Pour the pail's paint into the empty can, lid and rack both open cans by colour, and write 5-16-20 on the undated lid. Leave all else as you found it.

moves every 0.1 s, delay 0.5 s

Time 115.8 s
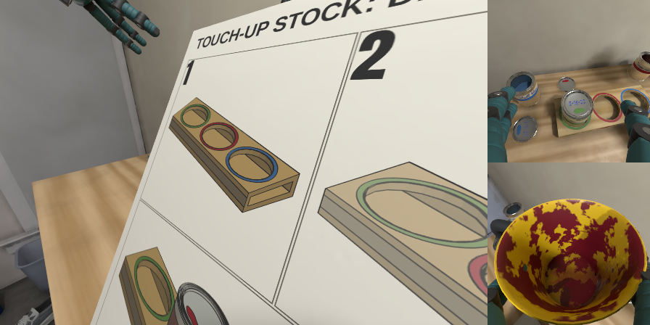C522 R542472326489566574599509507112t500438646i512570647m488563646e604453236 L449475362563562547560500420126t500575645i512426647m488426647e375486290 E528522

B497508494
B496511492
B495514490
B494517487
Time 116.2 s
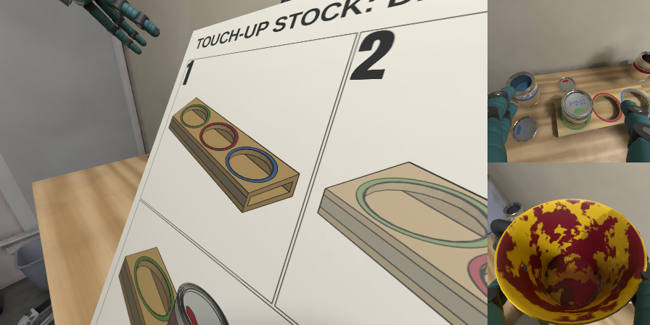C522 R542472326489566574599509507112t500438646i512570647m488563646e603453236 L449475362563562547560500420126t500575645i512426647m488426647e374486290 E528522

B493519485
B493521484
B492523483
B491526481
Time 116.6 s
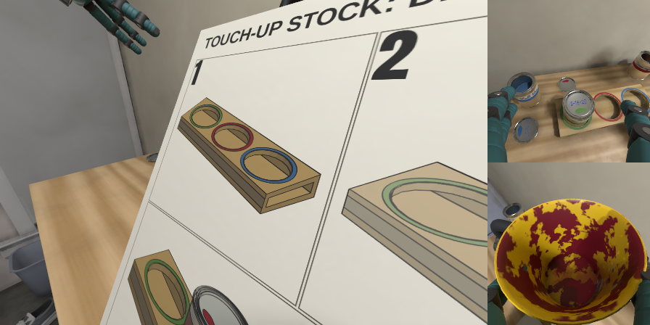C522 R542472326489566574599509507112t500438646i512570647m488563646e604453236 L449475362563562547560500420126t500575645i512426647m488426647e375486289 E528522

B491528479
B490529478
B490531477
B489533475
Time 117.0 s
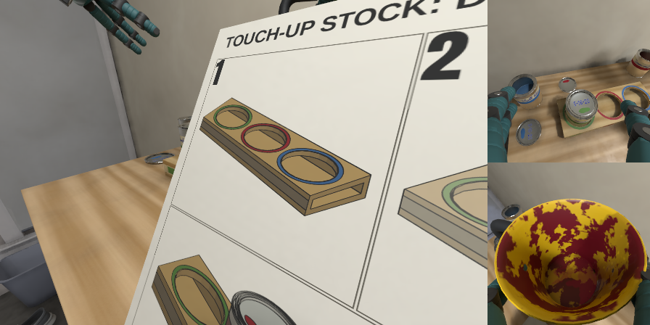C522 R542472326489566574599509507112t500438646i512570647m488563646e605453236 L449475362563562547560500420126t500575645i512426647m488426647e375486289 E528522

B489535474
B488536473
B488537472
B487537472
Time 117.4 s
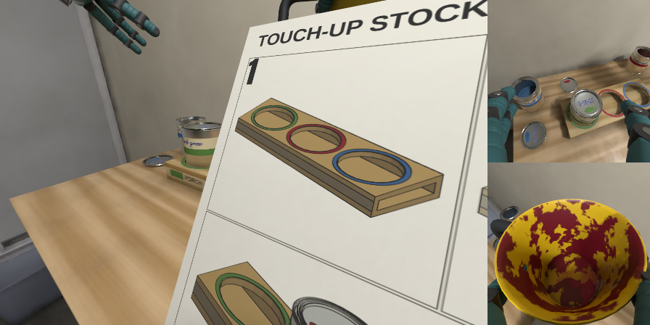C522 R542472326489566574599509507112t500438646i512570647m488563646e605453236 L449475362563562547560500420126t500575645i512426647m488426647e376486289 E528522

B487538472
B487539471
B487540470
B487539470
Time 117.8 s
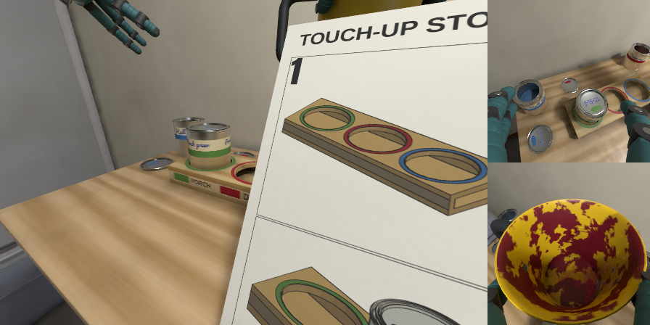C522 R542472326489566574599509507112t500438646i512570647m488563646e605453237 L449475362563562547560500420126t500575645i512426647m488426647e376486288 E528522

B488539470
B488539471
B487539471
B487538472
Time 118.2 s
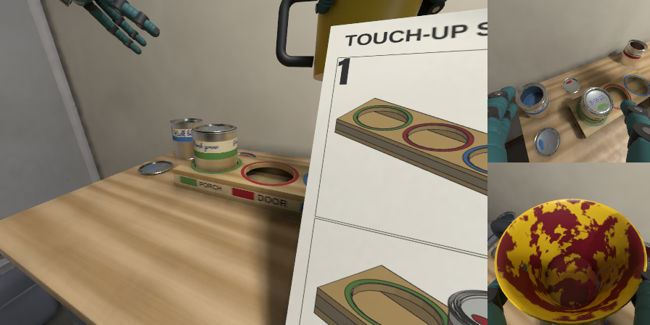C522 R542472326489566574599509507112t500438646i512570647m488563646e604453236 L449475362563562547560500420126t500575645i512426647m488426647e375486290 E528522

B488537472
B488536473
B488535474
B489533475
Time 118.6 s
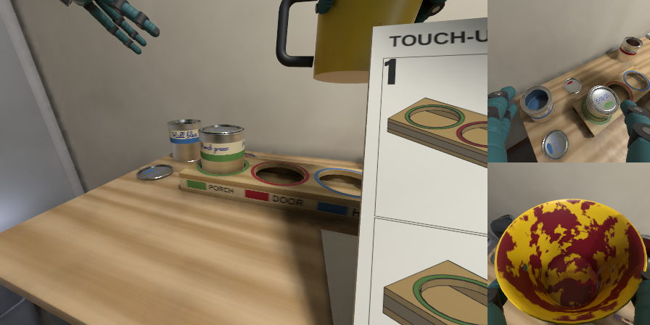C522 R542472326489566574599509507112t500438646i512570647m488563646e603453235 L449475362563562547560500420126t500575645i512426647m488426647e374486290 E528522

B490532476
B490530477
B490528479
B491526481
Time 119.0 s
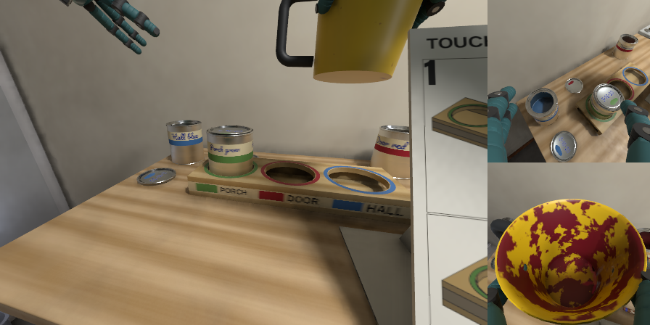C522 R542472326489566574599509507112t500438646i512570647m488563646e605453236 L449475362563562547560500420126t500575645i512426647m488426647e376486288 E528522

B492524482
B493522483
B493519485
B494517487
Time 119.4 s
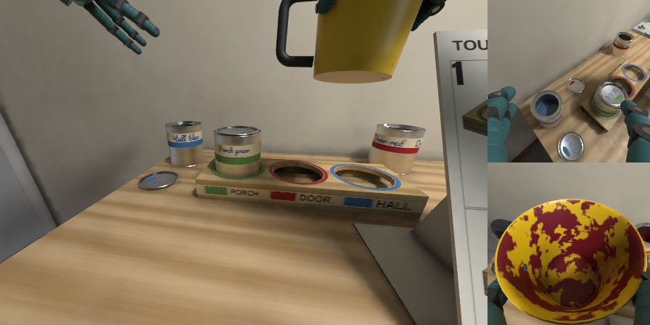C522 R542472326489566574599509507112t500438646i512570647m488563646e605453236 L449475362563562547560500420126t500575645i512426647m488426647e376486289 E528522

Rt500534500i500488504m500470501 B495514490
B496512491
B497509493
B498506495
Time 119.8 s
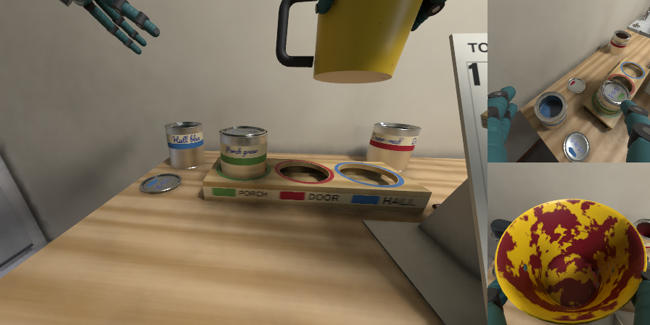C522 R542472326489566574599509507112t500438646i512570647m488563646e605453236 L449475362563562547560500420126t500575645i512426647m488426647e375486289 E528522

B499503498
hold
hold
hold
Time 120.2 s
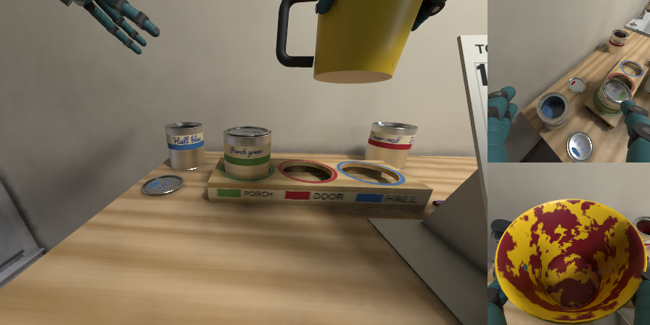C522 R542472326489566574599509507113t500438646i512571647m488564646e604453235 L449475362563562547560500420126t500575645i512426647m488426647e375486290 E528522

hold
hold
hold
hold
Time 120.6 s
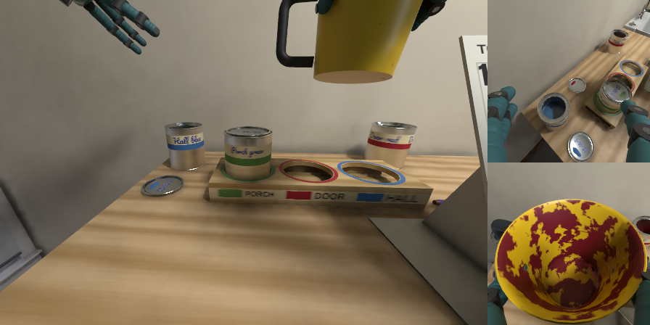C522 R542472326489566574599509507113t500438646i512571647m488564646e603453236 L449475362563562547560500420126t500575645i512426647m488426647e374486290 E528522

R491507496500496500500
R480514492500492499500
R471520489501489499500
R466522487501487499500
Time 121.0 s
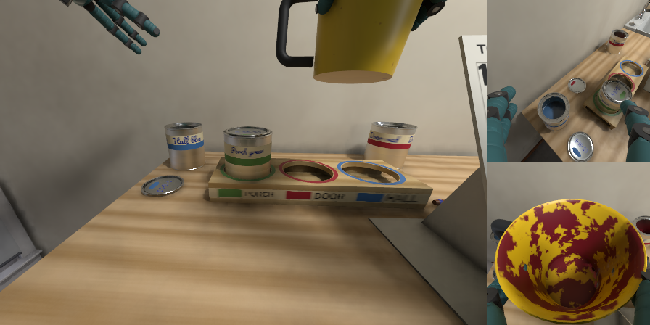C522 R542472326489566574599509507113t500438646i512571647m488564646e604453236 L449475362563562547560500420126t500575645i512426647m488426647e375486290 E528522

R464523486500486499500
R463522485500486500500
R461523485501486499500e492511510
R461523485501486499500
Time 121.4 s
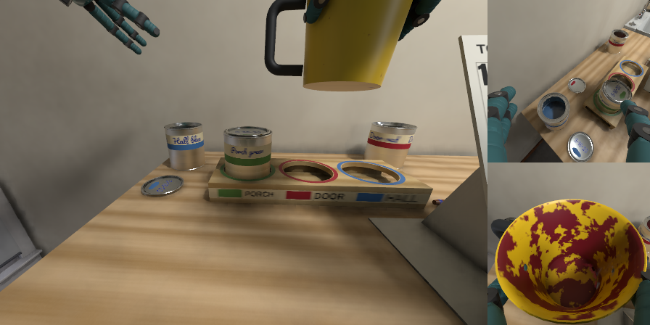C522 R534478323482566573598508517112t500438646i512571647m488564646e603457237 L449475362563562547560500420126t500575645i512426647m488426647e375486290 E528522

R462523485501485499500
R463525486500485499500
R464526486500486499500
R465527487501486499500
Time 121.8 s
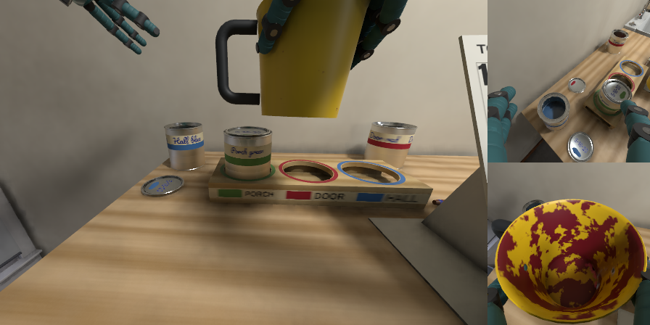C522 R518488317468566568592506538112t500438646i512571647m488564646e600463241 L449475362563562547560500420126t500575645i512426647m488426647e374486290 E528522

R466530487501485499500e486516510
R467531487500486500500
R469532488500486500500
R472533489501486499500
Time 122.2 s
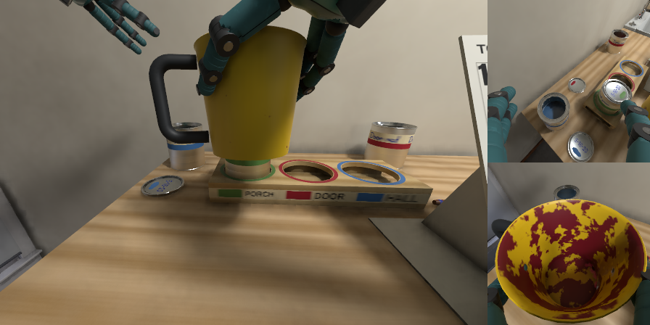C522 R503498311457566561584504555112t500438646i512571647m488564646e596468245 L449475362563562547560500420126t500575645i512426647m488426647e375486290 E528522

R477532491501488499500
R482530493500491499500e489514505
R488525495500494500500i500489503m500469501e492511503
R493521497500496500500
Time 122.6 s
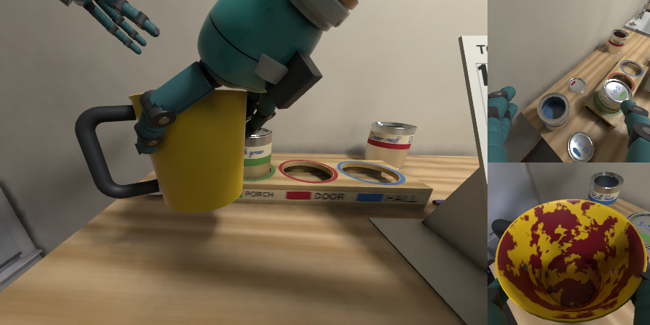C522 R487511306445566551570502572112t500438646i512571647m488564646e590476250 L449475362563562547560500420126t500575645i512426647m488426647e375486290 E528522

R498516499
R500511499
R501508499
hold
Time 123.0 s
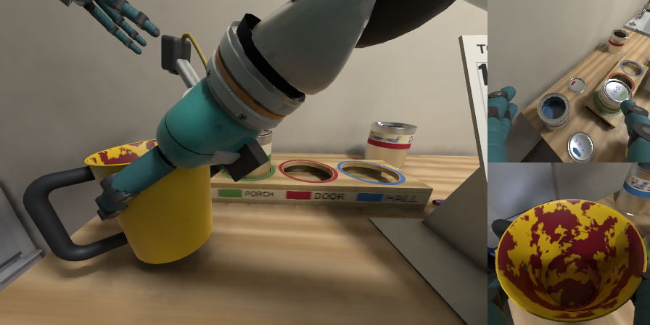C522 R477526302438567542556500583112t500438646i512571647m488564646e583485253 L449475362563562547560500420126t500575645i512426647m488426647e375486290 E528522

hold
hold
hold
R500504500
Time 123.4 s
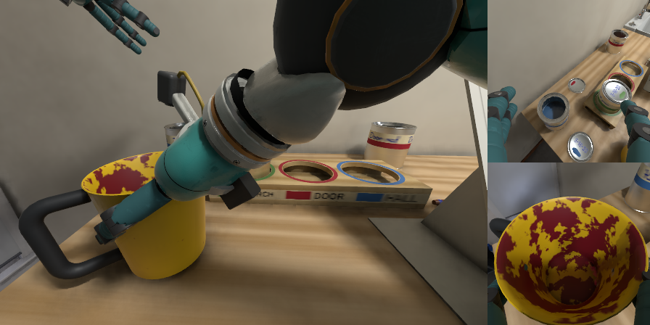C522 R476530302437566541555500584112t500438646i512571646m488564646e583488252 L449475362563562547560501420126t500575645i512426647m488426647e374486290 E528522

hold
hold
hold
hold
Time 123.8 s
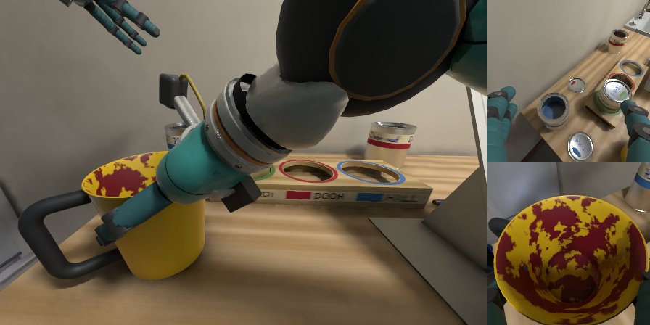C522 R476531302437566541555500584112t500438646i512571646m488564646e583489252 L449475362563562547560500420126t500575645i512426647m488426647e375486290 E528522

hold
hold
hold
R500502501t500530500i500490503m500472501 L503504491497501505500t500498500i500502500m500502500
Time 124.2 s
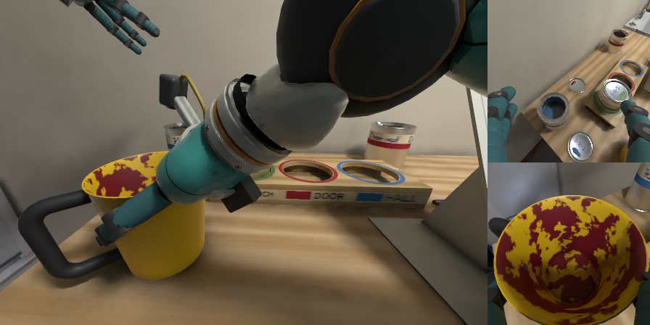C522 R476531302437566541555500584112t500438646i512571646m488564646e583489252 L449475362563562547560500420126t500575645i512426647m488426647e374486290 E528522

R500500501t500514502i500496502m500487502 L506511481494502511500t500490500i500510500m500510500
Rt500499500i500501500m500501500 L507522478492502516500t500488500i500512500m500512500
R501499500t500498500i500502500m500502500 L507533479490503518500t500489500i500511500m500511500
R506493496t500498500i500503500m500503500 L506543484488504519500t500492500i500511500m500511500
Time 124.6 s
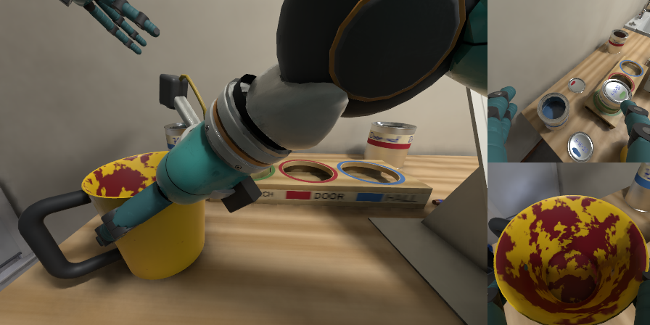C522 R476531302437566541555500584112t500438646i512571646m488564646e583489252 L449475362563562547560500420126t500575645i512426647m488426647e374486290 E528522

R511484493t500497500i500503499m500504500 L505550489487504519500t500494500i500504500m500504500e510487512
R516476490t500489499i500508496m500509500 L504553493488504519500t500495500i500504500m500504500e515499517
R519471488t500483495i500515490m500516495 L504555496488504519500t500503500i500502500m500502500e522510522
R521466487i500513492m500514494 L503555497487504519500t500493501i500511500m500511500e526518524
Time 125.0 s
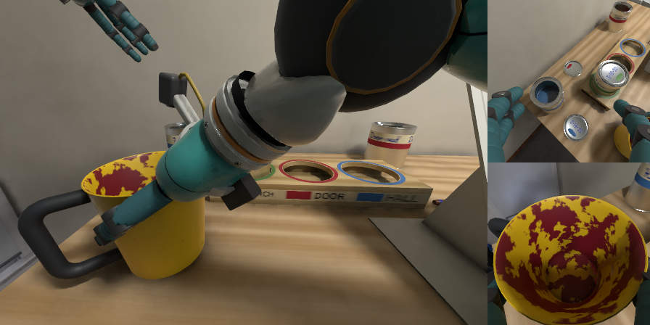C522 R476531302437566541555500583115t500436646i512572646m488565646e583488252 L451483354551576539557504418110t500564646i512437647m488437647e374480290 E528522

R521462487t500490495i500506497 L503550497488505518500t500498500i500502500m500502500e528521523
R519460485499502499500i500499501m500504498 L503545497489504516500t500491500i500506500m500506500
R516454483500504499500t500506503i500496503m500496503e514464488 L502535498492503512500t500501499i500496500m500496500e521512514
R513453481500507498500t500517505i500488507m500489506e510461488 L501519499496502506500e511503506
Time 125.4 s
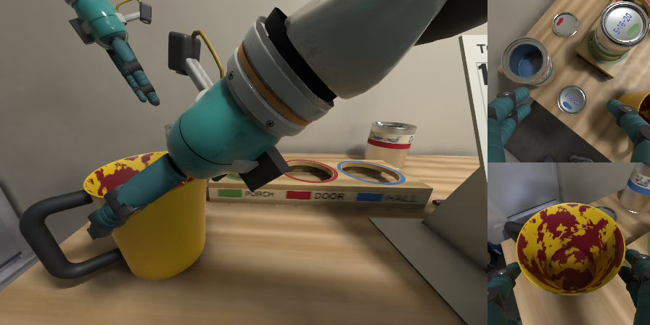C522 R482522298438567541555500583126t500428645i512578644m488573646e587483251 L452505349528594521551504414096t500557646i512444647m488444647e377475295 E528522

R513454478500510498500t500513505i500487507m500487506e507460488
R519456477500512498500t500505502i500488505m500488503
R527459478500514497500t500498500i500489502
R536464481501515497500t500499500i500493501m500495500
